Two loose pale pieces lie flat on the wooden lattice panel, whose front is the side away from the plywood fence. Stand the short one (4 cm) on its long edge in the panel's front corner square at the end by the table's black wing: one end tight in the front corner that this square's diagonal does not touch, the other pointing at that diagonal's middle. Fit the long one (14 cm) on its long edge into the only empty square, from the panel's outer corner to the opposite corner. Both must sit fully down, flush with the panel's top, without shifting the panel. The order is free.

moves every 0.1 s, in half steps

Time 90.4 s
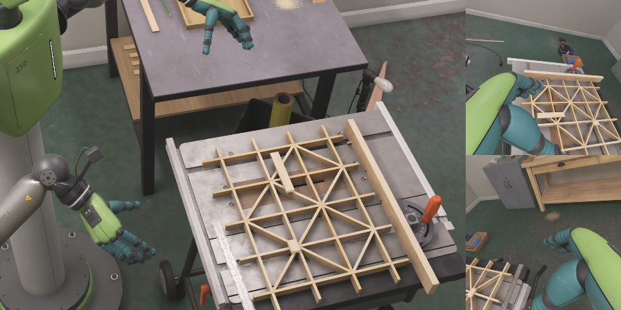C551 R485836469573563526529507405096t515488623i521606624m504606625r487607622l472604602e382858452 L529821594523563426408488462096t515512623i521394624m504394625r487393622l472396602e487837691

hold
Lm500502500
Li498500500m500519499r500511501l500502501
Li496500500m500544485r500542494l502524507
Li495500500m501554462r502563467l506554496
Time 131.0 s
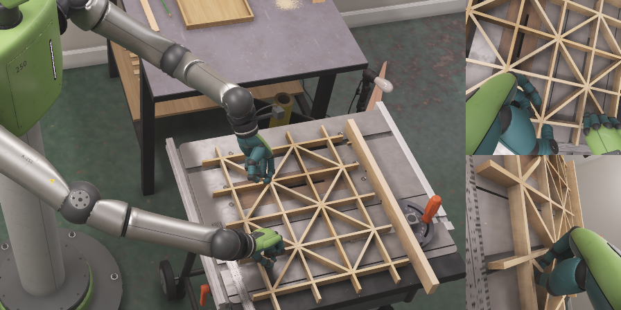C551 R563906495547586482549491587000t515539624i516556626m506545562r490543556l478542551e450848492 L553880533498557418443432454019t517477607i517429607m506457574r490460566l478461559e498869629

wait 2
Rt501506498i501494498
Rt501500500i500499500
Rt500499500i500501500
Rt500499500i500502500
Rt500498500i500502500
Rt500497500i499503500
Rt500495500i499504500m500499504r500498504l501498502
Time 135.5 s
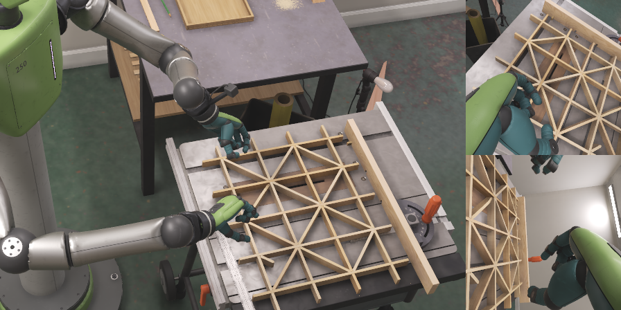C551 R546869495576565496531469590029t515517625i515577626m507544574r490540566l479540559e421848460 L541868546539564434450454427019t517477607i517429607m506457574r490460566l478461559e497870631

done
